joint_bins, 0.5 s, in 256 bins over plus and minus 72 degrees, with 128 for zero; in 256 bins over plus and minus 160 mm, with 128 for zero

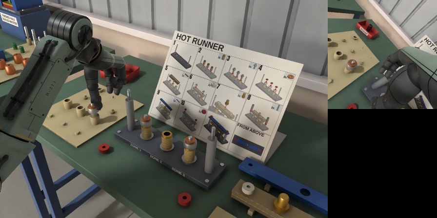R joints -46 -7 136 7 -92 -10, 323 315 169, 1 0 -100, 52 85 0, 63, tips 20 15 148, 31 97 150, 8 97 150, -13 49 80. Torso joints 730. Base. Camera 341 -407 597, 16 81 -56, 98 -20 -1

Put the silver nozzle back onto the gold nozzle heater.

101 133 109 112 144 150 141 128 128 128 128 128 128 128 128 128 128 128 128 128 128 128 128
